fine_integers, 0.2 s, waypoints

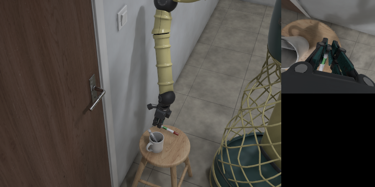R 571 -301 536, 11 -15 -98, -73 -68 2, 14. Camera 1135 839 1964, -27 -67 -69, -93 37 0
57078,-30133,53619,27835,-12156,2489,1385

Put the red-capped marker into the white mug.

58148,-28962,57586,26664,-12069,4568,4
